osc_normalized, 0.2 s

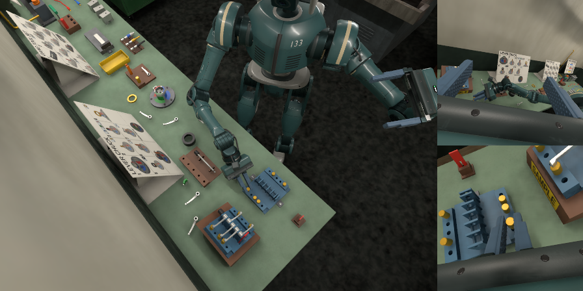R 591 29 62, 49 59 -64, 77 -64 0, 13. L 413 306 501, 44 -89 -7, -87 -44 22, 110. Base. Camera 888 92 1062, -39 -21 -90, -33 94 -7

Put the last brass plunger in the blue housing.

[-0.005, -0.002, -0.021, 0.000, 0.000, 0.000, 1.00, 0.000, 0.000, 0.000, 0.000, 0.000, 0.000, -1.00, 0.000, 0.000, 0.000]
